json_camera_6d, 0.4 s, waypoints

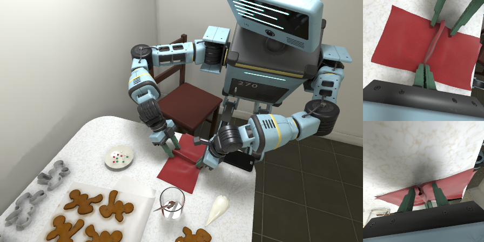R -31 123 875, 44 80 42, 50 -60 62, 44. L 72 172 832, -42 55 72, 32 -66 68, 3. Camera 722, 4 -71 -70
{"right": {"position": [-0.031, 0.123, 0.875], "rotation": [-0.748, 0.062, 0.661, 0.500, -0.603, 0.621], "gripper": 0.044}, "left": {"position": [0.072, 0.172, 0.832], "rotation": [-0.849, -0.517, -0.105, 0.316, -0.658, 0.684], "gripper": 0.003}}

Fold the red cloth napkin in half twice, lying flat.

{"right": {"position": [-0.028, 0.129, 0.876], "rotation": [-0.747, 0.052, 0.663, 0.501, -0.611, 0.613], "gripper": 0.084}, "left": {"position": [0.072, 0.174, 0.834], "rotation": [-0.851, -0.514, -0.103, 0.316, -0.660, 0.682], "gripper": 0.003}}
